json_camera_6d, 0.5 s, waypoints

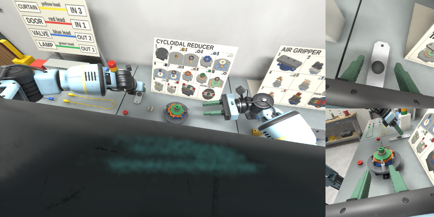R 202 1 548, -93 10 34, 11 -84 53, 40. L -148 -115 701, 8 1 100, 99 13 -8, 66. Base. Camera 1430, 0 -54 -84
{"right": {"position": [0.202, 0.001, 0.548], "rotation": [-0.338, -0.535, -0.774, 0.108, -0.839, 0.533], "gripper": 0.040}, "left": {"position": [-0.148, -0.115, 0.701], "rotation": [0.127, -0.992, 0.003, 0.989, 0.126, -0.082], "gripper": 0.066}, "base": [0.000, 0.000, 0.000]}

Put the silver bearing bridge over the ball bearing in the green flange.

{"right": {"position": [0.202, 0.001, 0.547], "rotation": [-0.338, -0.534, -0.775, 0.108, -0.840, 0.532], "gripper": 0.040}, "left": {"position": [-0.147, -0.096, 0.727], "rotation": [0.127, -0.992, 0.003, 0.989, 0.126, -0.082], "gripper": 0.066}, "base": [0.000, 0.000, 0.000]}
